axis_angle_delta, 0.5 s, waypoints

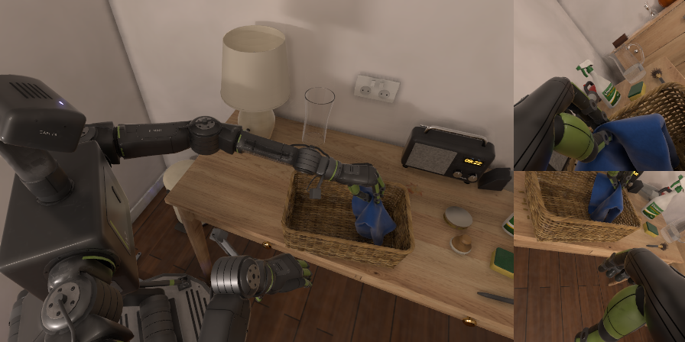R 396 -252 179, 0 -1 -100, 98 21 0, 89, tips 15 -5 124, 21 99 125, 4 99 125, -13 99 121, -28 98 105. L 746 -129 172, 50 -34 -80, -67 44 -60, 0, tips 15 -33 123, 22 -48 125, 5 -49 127, -13 -47 121, -28 -49 109. Camera 263 -506 863, 23 64 -73, 93 -36 -3

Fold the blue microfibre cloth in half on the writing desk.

right position: 0.0 0.1 0.0; rotation: -0.88 -0.36 0.30 0.1; gripper: 8.9; thumb: 0.0 0.0 0.0; index: 0.0 -0.1 0.0; middle: 0.0 -0.1 0.0; ring: 0.0 0.0 0.0; little: 0.0 0.1 0.0
left position: -7.0 4.9 -6.8; rotation: 0.55 0.84 0.00 16.1; gripper: 0.0; thumb: 0.6 -3.7 -1.9; index: -0.4 2.2 -1.2; middle: 0.0 1.3 -0.8; ring: 0.0 -0.1 0.0; little: 0.0 0.0 0.0
